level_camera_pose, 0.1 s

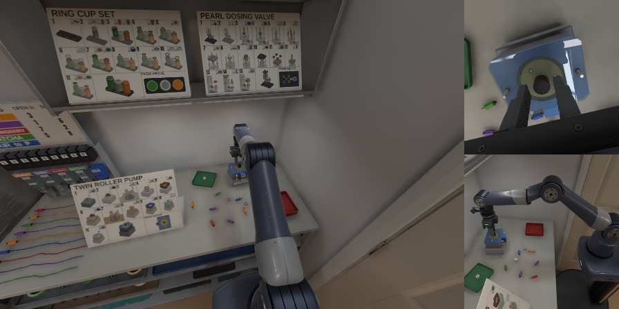R 46 627 708, 1 100 -1, 95 -1 30, 32. Base. Camera 774, 0 62 78, 100 0 0
R512657427501600499595499530032 B500500500

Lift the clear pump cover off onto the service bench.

R511660427501600500595499530032
